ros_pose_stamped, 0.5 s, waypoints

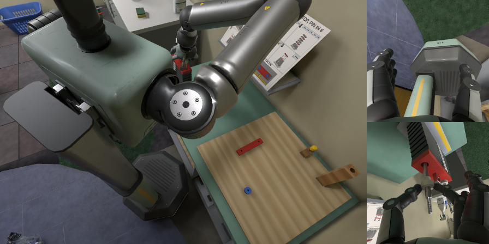R 477 46 1104, 44 29 -85, -45 89 6, 22, tips 0 -21 144, 23 77 145, 0 19 146, -23 78 145. L -22 363 470, -17 -12 -98, 96 -25 -13, 126, tips 0 76 145, 23 -74 147, 0 -74 147, -23 -74 147. Base. Camera -137 -347 1701, 43 28 -86, 57 -82 2
right_pose: {position: {x: 0.4767, y: 0.0461, z: 1.1035}, orientation: {x: -0.217, y: 0.937, z: 0.094, w: 0.256}}
right_gripper: {position: 0.0217}
right_thumb: {thumb_x: 0.0000, thumb_y: -0.0207, thumb_z: 0.1443}
right_index: {index_x: 0.0230, index_y: 0.0770, index_z: 0.1453}
right_middle: {middle_x: 0.0000, middle_y: 0.0186, middle_z: 0.1463}
right_ring: {ring_x: -0.0230, ring_y: 0.0781, ring_z: 0.1446}
left_pose: {position: {x: -0.0222, y: 0.3631, z: 0.4704}, orientation: {x: -0.783, y: -0.613, z: 0.104, w: 0.004}}
left_gripper: {position: 0.1261}
left_thumb: {thumb_x: 0.0000, thumb_y: 0.0757, thumb_z: 0.1449}
left_index: {index_x: 0.0230, index_y: -0.0741, index_z: 0.1465}
left_middle: {middle_x: 0.0000, middle_y: -0.0741, middle_z: 0.1465}
left_ring: {ring_x: -0.0230, ring_y: -0.0741, ring_z: 0.1465}
base: {forward: 0.0000, left: 0.0000, turn_left: 0.000}

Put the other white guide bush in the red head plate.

right_pose: {position: {x: 0.4783, y: 0.0472, z: 1.0555}, orientation: {x: -0.220, y: 0.938, z: 0.077, w: 0.255}}
right_gripper: {position: 0.0051}
right_thumb: {thumb_x: 0.0000, thumb_y: -0.0116, thumb_z: 0.1413}
right_index: {index_x: 0.0230, index_y: 0.0771, index_z: 0.1452}
right_middle: {middle_x: 0.0000, middle_y: 0.0066, middle_z: 0.1423}
right_ring: {ring_x: -0.0230, ring_y: 0.0778, ring_z: 0.1448}
left_pose: {position: {x: -0.0225, y: 0.3635, z: 0.4705}, orientation: {x: -0.783, y: -0.613, z: 0.105, w: 0.005}}
